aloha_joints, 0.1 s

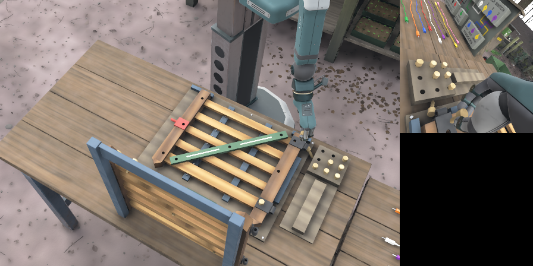R joints 38 44 121 -22 0, 466 -303 119, 0 0 -100, 79 -62 0, 10, tips 15 36 124, 24 61 125, 6 61 125. Torso joints 797. Base. Camera 787 -1114 1397, -38 37 -85, 70 72 0
[0.670, 0.765, 2.108, -0.379, -0.003, 0.10, 0.015, 0.036, 0.124, 0.024, 0.061, 0.125, 0.006, 0.061, 0.125, 0.797, 0.000, 0.000, 0.000]

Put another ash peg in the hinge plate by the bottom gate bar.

[0.697, 0.770, 2.129, -0.405, -0.009, 0.00, 0.016, 0.046, 0.121, 0.023, 0.054, 0.123, 0.006, 0.055, 0.123, 0.797, 0.000, 0.000, 0.000]
